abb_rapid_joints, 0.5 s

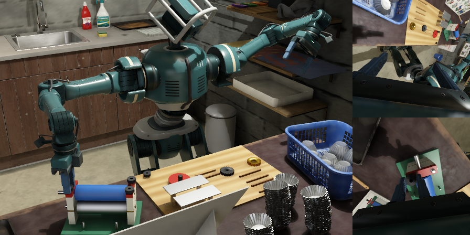R joints 108 75 -103 75 -87 95 122, 444 -549 149, 0 -1 -100, -85 53 -1, 25. L joints 53 113 -29 100 148 -104 12, 263 420 346, 10 -61 -79, -2 -79 61, 110. Torso joints 380. Base. Camera 1522 -715 851, -82 39 -42, 43 90 0
T_ROB_R: MoveAbsJ [107.6,75.0,-103.4,74.7,-87.3,94.7,121.5], vmax, fine, tool0;
T_ROB_R: g_MoveTo 25.2;
T_ROB_L: MoveAbsJ [53.5,112.8,-28.8,99.6,148.2,-103.8,11.7], vmax, fine, tool0;
T_ROB_L: g_MoveTo 110.0;
Set_torso [379.6];
Set_base [0.0,0.0,0.0];

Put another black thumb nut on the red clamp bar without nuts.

T_ROB_R: MoveAbsJ [105.6,74.7,-101.6,73.7,-87.1,94.4,162.2], vmax, fine, tool0;
T_ROB_R: g_MoveTo 0.0;
T_ROB_L: MoveAbsJ [53.2,112.6,-28.4,99.5,148.1,-103.8,12.0], vmax, fine, tool0;
Set_base [0.1,0.0,0.0];
